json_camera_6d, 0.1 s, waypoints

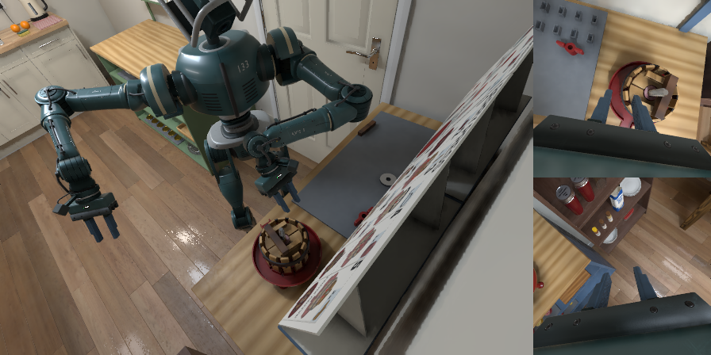R -464 169 800, 21 92 34, -98 21 4, 40. L 71 75 801, 47 78 42, -70 62 -36, 35. Base. Camera 1701, -16 -63 -76
{"right": {"position": [-0.464, 0.169, 0.800], "rotation": [0.037, 0.340, -0.940, -0.976, 0.213, 0.038], "gripper": 0.040}, "left": {"position": [0.071, 0.075, 0.801], "rotation": [0.539, 0.127, -0.833, -0.700, 0.618, -0.358], "gripper": 0.035}, "base": [0.000, 0.000, 0.000]}

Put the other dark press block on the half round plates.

{"right": {"position": [-0.464, 0.170, 0.800], "rotation": [0.034, 0.335, -0.942, -0.976, 0.212, 0.040], "gripper": 0.041}, "left": {"position": [0.139, 0.043, 0.833], "rotation": [0.683, 0.053, -0.728, -0.543, 0.704, -0.458], "gripper": 0.035}, "base": [0.000, 0.000, 0.000]}
